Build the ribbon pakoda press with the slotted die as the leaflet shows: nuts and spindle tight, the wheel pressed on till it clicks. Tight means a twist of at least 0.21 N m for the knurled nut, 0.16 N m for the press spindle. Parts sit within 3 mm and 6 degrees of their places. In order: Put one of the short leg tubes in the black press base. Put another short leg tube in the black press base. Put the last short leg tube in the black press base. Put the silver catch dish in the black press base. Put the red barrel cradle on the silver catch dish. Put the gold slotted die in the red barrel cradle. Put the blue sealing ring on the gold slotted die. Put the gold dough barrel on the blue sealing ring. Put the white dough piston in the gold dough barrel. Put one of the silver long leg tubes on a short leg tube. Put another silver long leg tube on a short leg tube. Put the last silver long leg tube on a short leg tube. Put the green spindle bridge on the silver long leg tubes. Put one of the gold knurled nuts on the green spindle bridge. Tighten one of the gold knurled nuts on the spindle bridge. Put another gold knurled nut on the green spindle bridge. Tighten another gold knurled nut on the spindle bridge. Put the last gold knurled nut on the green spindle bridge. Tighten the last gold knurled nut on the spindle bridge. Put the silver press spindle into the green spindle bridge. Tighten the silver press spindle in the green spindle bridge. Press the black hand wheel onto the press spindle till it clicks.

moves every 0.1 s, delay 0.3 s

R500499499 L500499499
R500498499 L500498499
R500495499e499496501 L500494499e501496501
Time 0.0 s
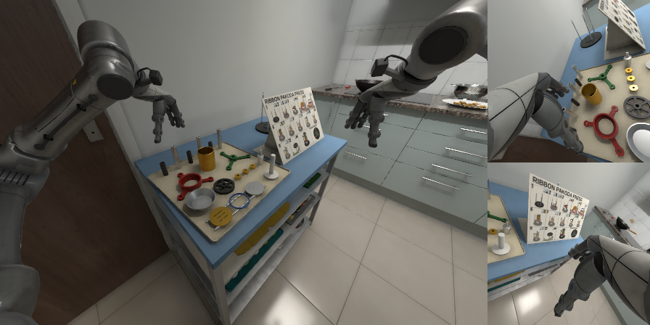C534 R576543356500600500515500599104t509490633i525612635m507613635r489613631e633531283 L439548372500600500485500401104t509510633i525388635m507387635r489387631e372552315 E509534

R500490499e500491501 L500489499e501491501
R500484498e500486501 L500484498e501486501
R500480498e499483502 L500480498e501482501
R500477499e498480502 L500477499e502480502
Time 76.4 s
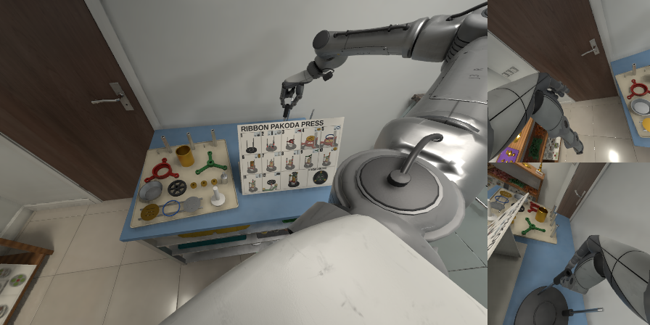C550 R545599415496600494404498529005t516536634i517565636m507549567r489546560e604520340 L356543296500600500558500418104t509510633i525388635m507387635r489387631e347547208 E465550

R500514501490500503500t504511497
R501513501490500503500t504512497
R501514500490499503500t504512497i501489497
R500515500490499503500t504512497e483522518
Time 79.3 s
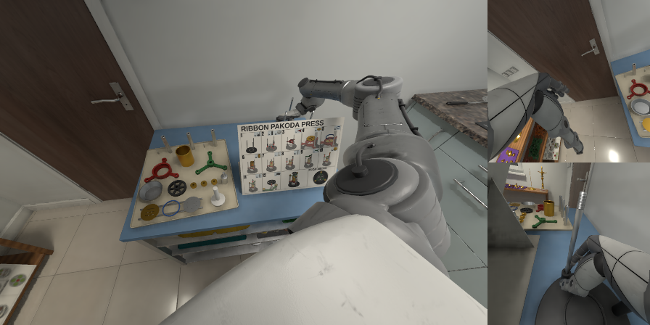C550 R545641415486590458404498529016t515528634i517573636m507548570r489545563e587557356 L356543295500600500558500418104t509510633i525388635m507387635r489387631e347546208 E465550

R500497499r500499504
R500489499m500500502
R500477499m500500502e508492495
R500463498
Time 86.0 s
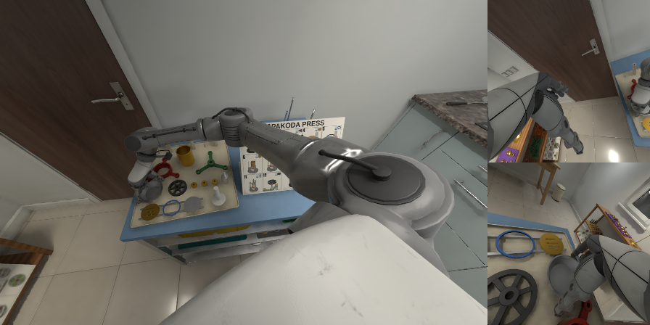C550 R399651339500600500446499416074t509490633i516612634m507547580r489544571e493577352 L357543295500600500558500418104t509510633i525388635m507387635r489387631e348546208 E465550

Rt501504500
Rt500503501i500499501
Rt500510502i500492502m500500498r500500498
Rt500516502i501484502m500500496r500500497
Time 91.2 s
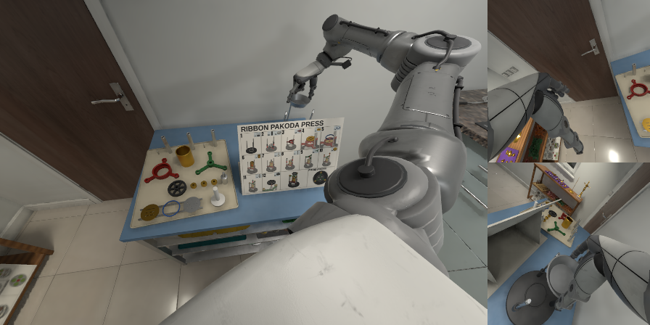C550 R560599425499600500401499483062t510497634i517602636m507548567r488546560e598536348 L356543295500600500558500418104t509510633i525388635m507387635r489387631e347547208 E465550

Rt501517502
Rt501517502
Rt501517502
Rt501517502
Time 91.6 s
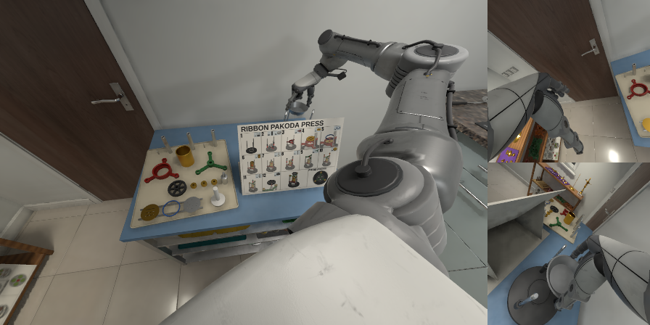C550 R560605425500600500401500483062t510497634i517602636m507548567r488546560e598538349 L356543295500600500558500418104t509510633i525388635m507387635r489387631e347547208 E465550

Rt501517502
R499498498t501517502
R498498497t501517502
R498498497t501517502
Rt501517502
Rt501517502
Rt501517502
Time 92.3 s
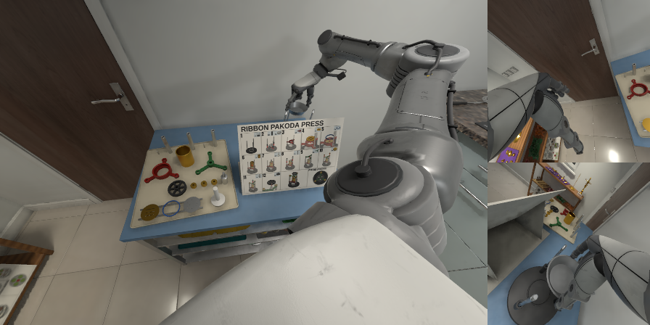C550 R559605425500600500401500483062t510497634i517602636m507548567r488546560e598538349 L356543295500600500558500418104t509510633i525388635m507387635r489387631e347547208 E465550

Rt501517502
Rt501517502e494493503
Rt501517502e492489505
Re492489504
Re492490504
Re491490505
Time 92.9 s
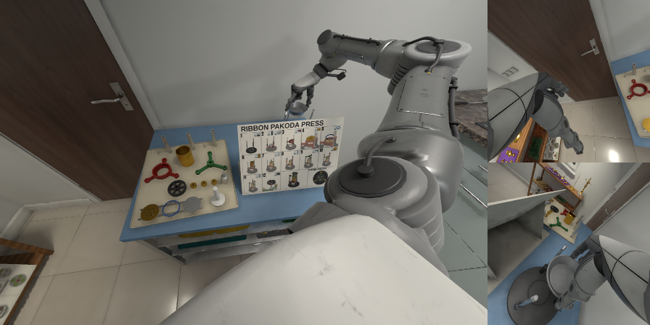C550 R559605425500600500401500484062t510497634i517602636m507548567r488546560e597535349 L356543295500600500558500418104t509510633i525388635m507387635r489387631e347547208 E465550

Re491491505
Re491492505
hold
hold
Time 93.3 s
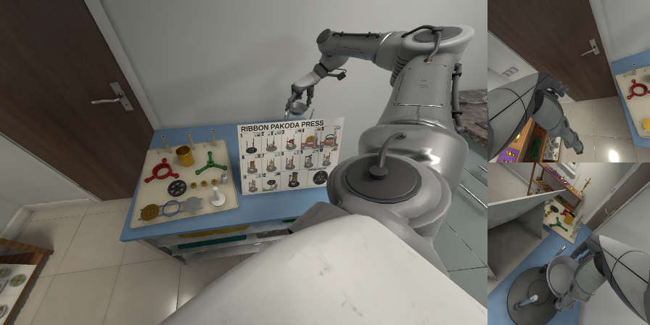C550 R559605425499600500401500483062t510497634i517602636m507548567r488546560e595530350 L356543295500600500558500418104t509510633i525388635m507387635r489387631e347547208 E465550

hold
R500492498
R500491498
R499507498
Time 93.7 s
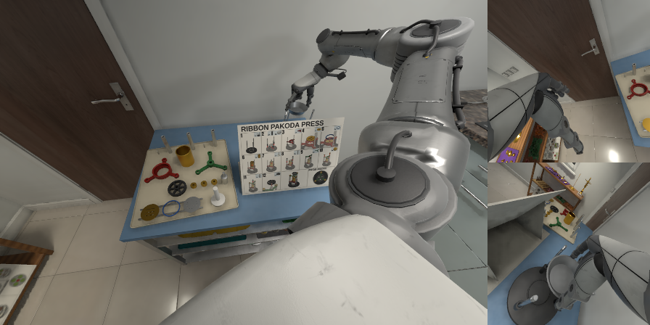C550 R560605425500600500401500483062t510497634i517602636m507548567r488546560e594529351 L356543295500600500558500418104t509510633i525388635m507387635r489387631e347547208 E465550

R499528499e490511509
R500545500e489522512
R500553499500500499500e492531510
R500554498e494537509
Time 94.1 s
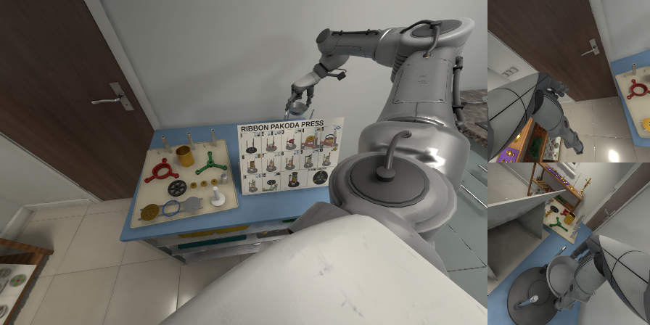C550 R559609425500600500401500483062t510497634i517602636m507548567r488546560e593530352 L356543296500600500558500418104t509510633i525388635m507387635r489387631e347547208 E465550

R500550498e493537507
R500542498e494535504
R500534498e494529503
R500524498
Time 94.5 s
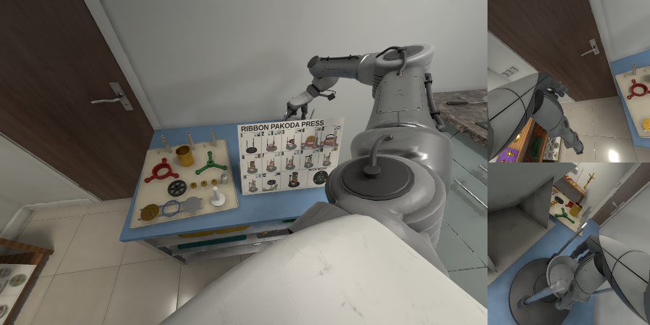C550 R559631425500600499401500483062t510497634i517602636m507548567r488546560e590544355 L356543295500600500558500418104t509510633i525388635m507387635r489387631e347547208 E465550

R500516498
R500508498
hold
hold
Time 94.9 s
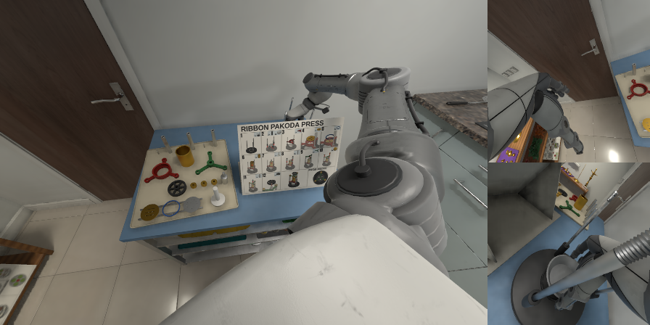C550 R559644425500600500401500483062t510497634i517602636m507548567r488546560e588553356 L356543295500600500558500418104t509510633i525388635m507387635r489387631e347547208 E465550

hold
R499500499
R499503499
R499504499501500500500
R500504499
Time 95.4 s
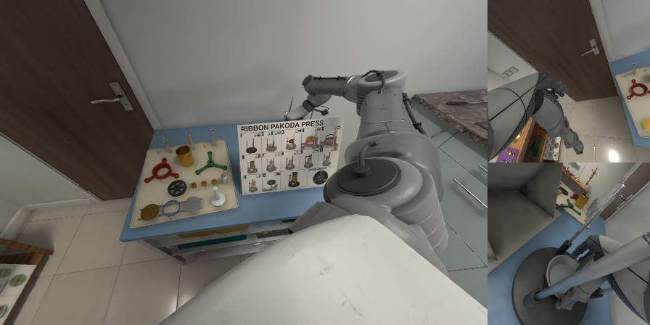C550 R559644425500600500401500484062t510497634i517602636m507548567r488546560e588554356 L356543295500600500558500418104t509510633i525388635m507387635r489387631e347547208 E465550

R500503499
R500503498
R500503498
R500503498
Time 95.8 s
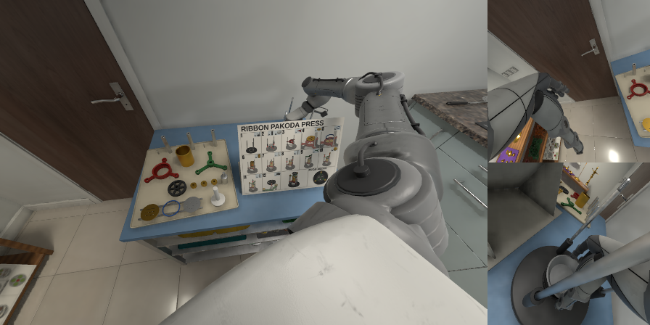C550 R559647425500600501401500484062t510497634i517602636m507548567r488546560e587556356 L356543295500600500558500418104t509510633i525388635m507387635r489387631e347547208 E465550

R500502499e498509500
R499501499
hold
hold
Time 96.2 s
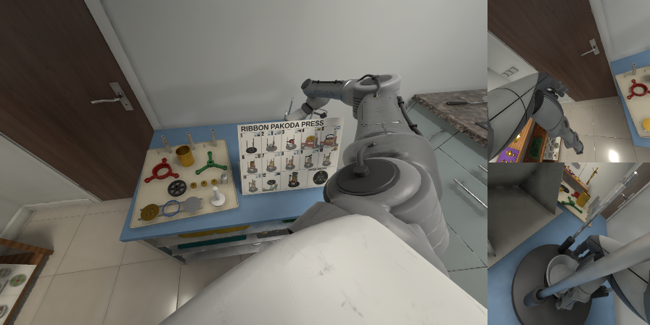C550 R559649425500600501401500483062t510497634i517602636m507548567r488546560e587557356 L356543295500600500558500418104t509510633i525388635m507387635r489387631e347547208 E465550

hold
R500499499
hold
hold
hold
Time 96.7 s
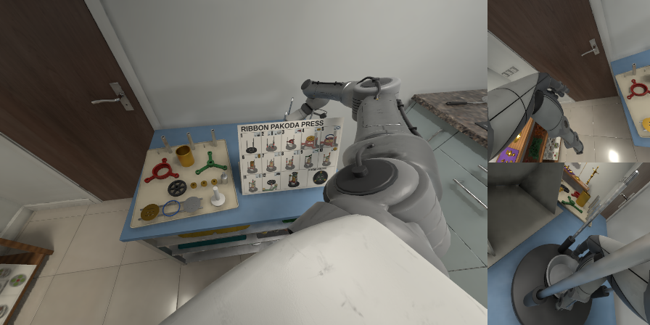C550 R559649425500600501401500483062t510497634i517602636m507548567r488546560e587558356 L356543296500600500558500418104t509510633i525388635m507387635r489387631e347547208 E465550

Rt501511501i499490501
Rt501503500i500498500
Rt500499500i500501500
hold
Rt500499501i500500501
Ri500500501
Rt500498500i500503500
hold
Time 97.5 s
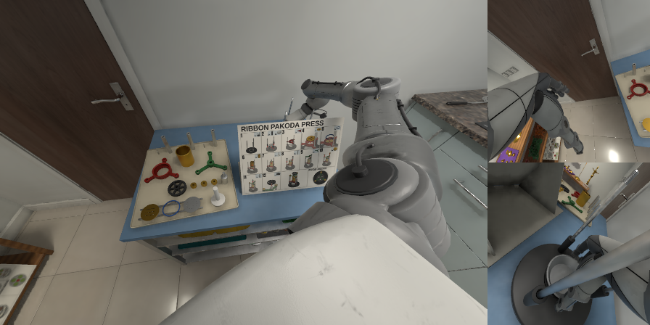C550 R559649425500600501401500483066t509494634i517605636m507548567r488546560e587558356 L356543295500600500558500418104t509510633i525388635m507387635r489387631e347547208 E465550

hold
hold
R499496498
R499488498t500501500
R500477498t500499500i500502499m500499505r500498504
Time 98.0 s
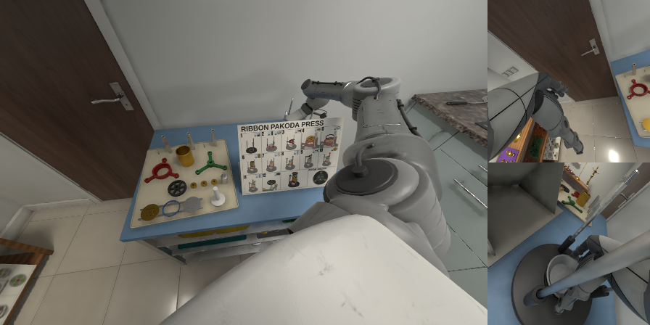C550 R559649425500600501401501483069t509493634i517607636m507548567r488546560e587558356 L356543295500600500558500418104t509510633i525388635m507387635r489387631e347547208 E465550

R500464499i500503499m500499506r500499506
R500452498m500500508r501499506
R500442498t500499500i500505499m500500507r501499506e510469495
R500437499m500500506r501499505e507467494
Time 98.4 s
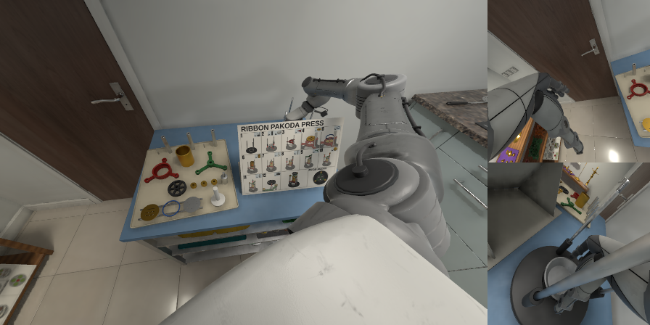C550 R559643425501600501401501483069t509492634i517607636m507548570r488545562e591552355 L356543295500600500558500418104t509510633i525388635m507387635r489387631e347547208 E465550

R499434499r500499504
R496434498t500502500i499498500m500500502
R488438494t500501500
R475448489t500502500
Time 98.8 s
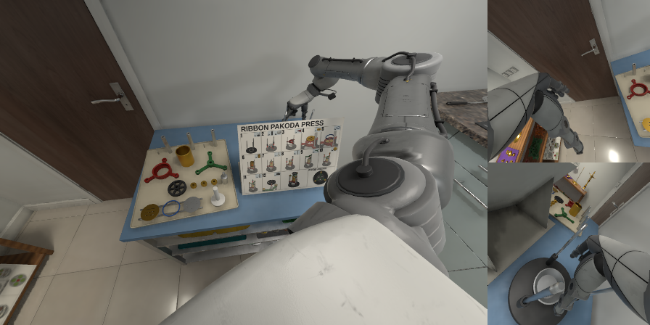C550 R559618425501600501401501484072t509491633i517611635m507547579r490544570e596538351 L356543295500600500558500418104t509510633i525388635m507387635r489387631e347547208 E465550

R457468484
R444488480
R440503478e493498506
R440511477e490500508
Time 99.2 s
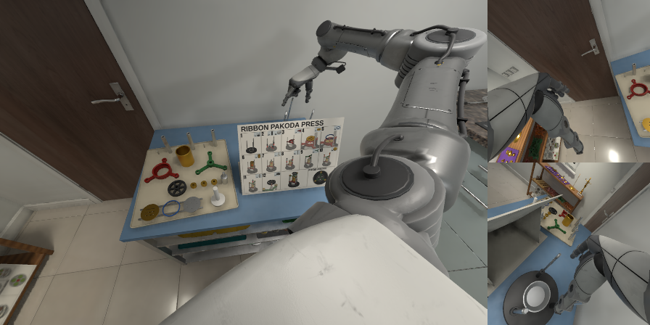C550 R551594422501600501401501484069t509493634i516608635m507547580r489544571e599529347 L356543296500600500558500418104t509510633i525388635m507387635r489387631e347547208 E465550

R440514476
R440514476
R440514477
R439515477
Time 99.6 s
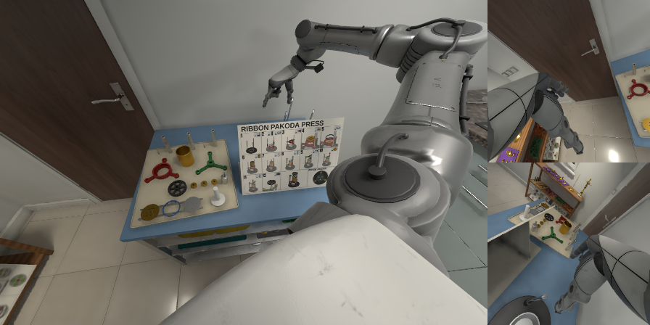C550 R526596413502600501401502484068t509494634i516608635m507547580r489544571e596529349 L356543296500600500558500418104t509510633i525388635m507387635r489387631e347547208 E465550

R439515477500499501500e472509519
R439515477
R440515477
R440516477
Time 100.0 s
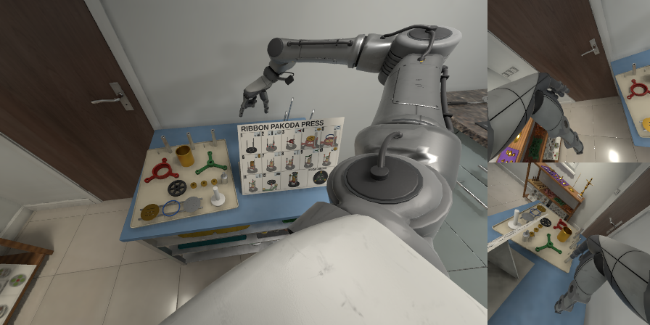C550 R501603404501600500401501483068t509494634i516608635m507547580r489544571e587533356 L356543296500600500558500418104t509510633i525388635m507387635r489387631e347547208 E465550

R440515477e460514518
R439515476e455511517
R440516477e453513515
R440515477e450514513
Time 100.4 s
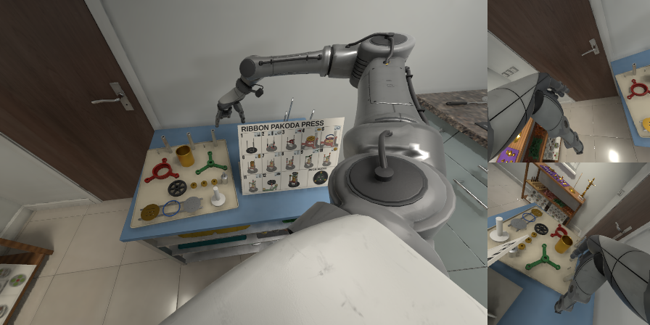C550 R475609394501600500402501483068t509494634i516608635m507547580r489544571e572538364 L356543295500600500558500418104t509510633i525388635m507387635r489387631e347547208 E465550

R440515477500499501500e448514510
R440515477
R441517478
R440516478
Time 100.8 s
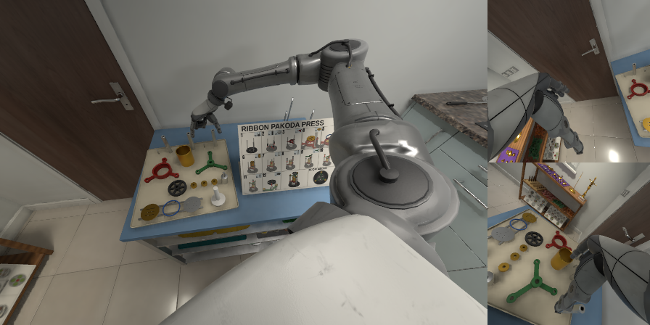C550 R449615385501600500402501482068t509494634i516608635m507547580r489544571e552542369 L356543295500600500558500418104t509510633i525388635m507387635r489387631e347547208 E465550

R441517478e442517496
R442520478e441518492
R447525480e445522488
R455530483e452525485
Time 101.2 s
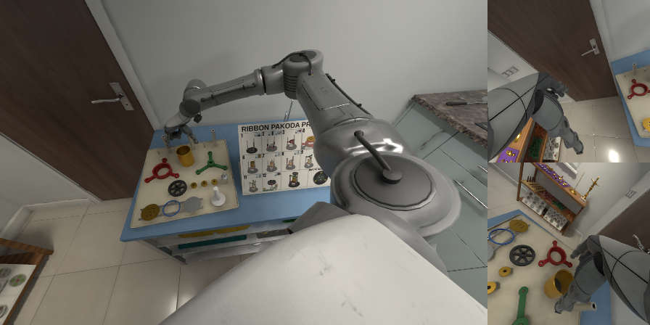C550 R424622375501600499402501481068t509494634i516608635m507547580r489544571e528549369 L357543295500600500558500418104t509510633i525388635m507387635r489387631e348547208 E465550

R470534488501500502500e465526486
R484534493
R494528497
R500519499
